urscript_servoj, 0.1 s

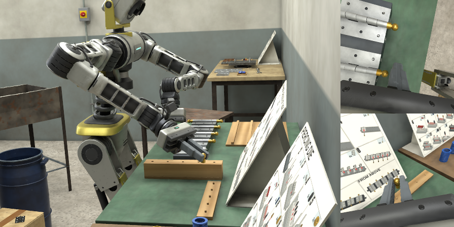R joints 55 99 -94 116 -14 -46 -61, 405 -556 116, 78 -48 -42, -52 -85 0, 13. L joints 62 -2 -94 104 -123 73 15, 244 -164 40, -2 -37 -93, -100 3 1, 0. Torso joints 433. Base. Camera 541 -1776 511, -17 96 -22, 99 16 -5
servoj([0.9518, 1.7334, -1.6412, 2.0175, -0.2484, -0.8024, -1.0578]) # right
rq_move(225) # right
servoj([1.0779, -0.0271, -1.6473, 1.8207, -2.1505, 1.2682, 0.2592]) # left
rq_move(255) # left
set_torso([0.433])
set_base([0.000, 0.000, 0.0000])

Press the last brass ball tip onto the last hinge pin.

servoj([0.9565, 1.7370, -1.5211, 2.1184, 0.0923, -0.8578, -1.3269]) # right
rq_move(255) # right
servoj([1.0690, -0.0390, -1.6464, 1.8074, -2.1602, 1.2513, 0.2585]) # left
set_base([0.000, 0.000, -0.0001])
